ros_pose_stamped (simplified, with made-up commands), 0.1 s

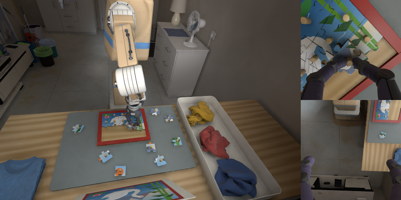R 279 54 616, 0 0 -100, 0 100 0, 126, tips 0 -74 146, 0 74 147. L -19 395 64, 0 0 -100, -72 70 0, 7, tips 0 10 146, 0 -14 146. Base. Camera 59 970 805, -21 -71 -68, -98 19 10
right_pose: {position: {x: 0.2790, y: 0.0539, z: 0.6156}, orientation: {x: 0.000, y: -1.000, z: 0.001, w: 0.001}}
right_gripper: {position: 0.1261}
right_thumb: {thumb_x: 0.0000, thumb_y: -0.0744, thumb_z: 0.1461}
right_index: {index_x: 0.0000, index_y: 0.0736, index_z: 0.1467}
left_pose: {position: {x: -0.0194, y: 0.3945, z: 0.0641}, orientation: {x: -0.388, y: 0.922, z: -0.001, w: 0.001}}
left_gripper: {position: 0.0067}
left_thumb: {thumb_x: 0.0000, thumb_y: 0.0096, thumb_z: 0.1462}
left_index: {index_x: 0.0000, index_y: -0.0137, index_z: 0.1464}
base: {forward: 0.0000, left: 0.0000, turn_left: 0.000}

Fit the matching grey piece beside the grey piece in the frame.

right_pose: {position: {x: 0.2791, y: 0.0538, z: 0.6157}, orientation: {x: 0.000, y: -1.000, z: 0.001, w: 0.000}}
left_pose: {position: {x: -0.0188, y: 0.3941, z: 0.0577}, orientation: {x: -0.389, y: 0.921, z: -0.001, w: 0.001}}
left_gripper: {position: 0.0000}
left_thumb: {thumb_x: 0.0000, thumb_y: 0.0012, thumb_z: 0.1428}
left_index: {index_x: 0.0000, index_y: -0.0006, index_z: 0.1406}
